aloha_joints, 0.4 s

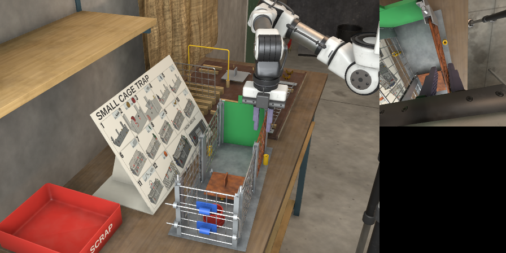R joints 19 109 -75 126 -66 90 13, 481 273 152, 0 0 -100, -99 -11 0, 22. Torso joints 573. Base. Camera 258 1240 732, 36 -78 -51, -91 -40 -2
[0.327, 1.905, -1.313, 2.195, -1.154, 1.579, 0.236, 0.20, 0.573, 0.000, 0.000, 0.000]

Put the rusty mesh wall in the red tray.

[0.322, 1.879, -1.376, 2.226, -1.214, 1.536, 0.251, 0.20, 0.573, 0.000, 0.000, 0.000]
